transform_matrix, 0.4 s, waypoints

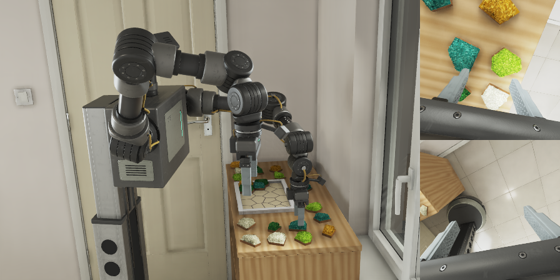R 449 -447 433, 0 0 -100, 0 -100 0, 110. L 553 74 78, -1 0 -100, 20 -98 0, 69. Base. Camera 600 -1557 895, -21 93 -30, 98 20 -5
right matrix: 1.000 0.000 0.000 0.449 0.000 -1.000 0.000 -0.447 0.000 0.000 -1.000 0.433; gripper: 0.110
left matrix: 0.979 0.201 -0.010 0.553 0.201 -0.980 -0.001 0.074 -0.010 -0.001 -1.000 0.078; gripper: 0.069
base: 0.000 0.000 0.000

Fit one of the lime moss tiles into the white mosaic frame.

right matrix: 1.000 0.000 0.000 0.449 0.000 -1.000 0.000 -0.446 0.000 0.000 -1.000 0.433
left matrix: 0.927 0.375 0.006 0.574 0.375 -0.927 0.001 0.038 0.006 0.002 -1.000 0.073
